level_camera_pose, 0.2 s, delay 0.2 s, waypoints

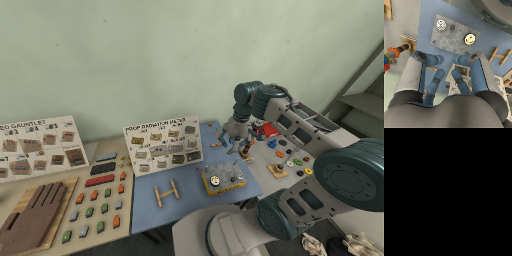R 183 457 380, 0 100 1, -98 0 17, 33, tips 0 -26 157, 26 0 157, 0 26 157, -25 0 157. Base. Camera 724, 0 68 74, 100 0 0
R546614345500600501402500517033t500500500i500500500m500500500r500500500 B500500500

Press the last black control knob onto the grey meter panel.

R538612369500600500400500505033i499500499r500500499
